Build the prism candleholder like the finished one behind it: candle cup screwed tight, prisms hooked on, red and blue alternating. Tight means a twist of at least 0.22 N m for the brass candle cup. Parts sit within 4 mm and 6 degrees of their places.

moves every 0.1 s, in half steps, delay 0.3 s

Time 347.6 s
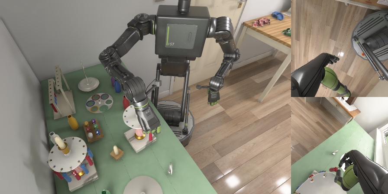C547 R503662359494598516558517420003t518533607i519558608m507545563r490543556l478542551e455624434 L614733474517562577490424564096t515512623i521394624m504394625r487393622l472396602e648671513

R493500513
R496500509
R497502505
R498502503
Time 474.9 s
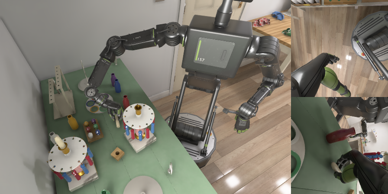C547 R454709406513587453597499526013t515532625i524561625m507559625r490542556l478542551e458628472 L645732417534562571504424565096t515512623i521394624m504394625r487393622l472396602e687671447

R501474498
R501482498
hold
hold
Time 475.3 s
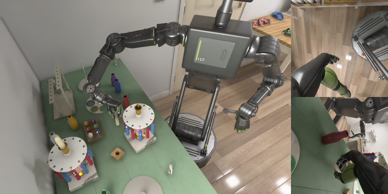C547 R455702407513587453597500526013t515532624i524562625m506559625r490543557l479542552e458625475 L645733417534562571504424565096t515512623i521394624m504394625r487393622l472396602e687671447

hold
hold
R503500500
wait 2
R501498498
hold
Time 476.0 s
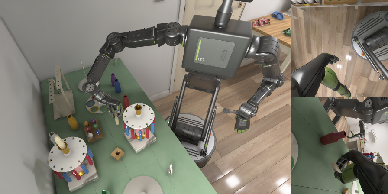C547 R454701407513587453597500526013t515532624i524562625m506559625r490543557l479542552e458625475 L645733417534562571504424565096t515512623i521394624m504394625r487393622l472396602e687671447

hold
R501478498502502501500
R504458498506506502500
R507444497512510504500
R509438494518516506500
R509438491524522505500
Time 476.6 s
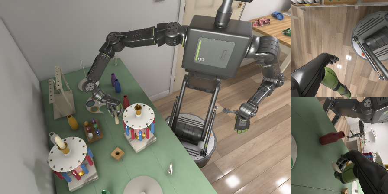C547 R454698406512588454597500525013t515532624i524562625m506559625r490543557l479542552e457624476 L645733417534562571504424565096t515512623i521394624m504394625r487393622l472396602e687671447

R511440491525524503500
R513444489526524501500
R513446489529524501500
R514448488529526501500
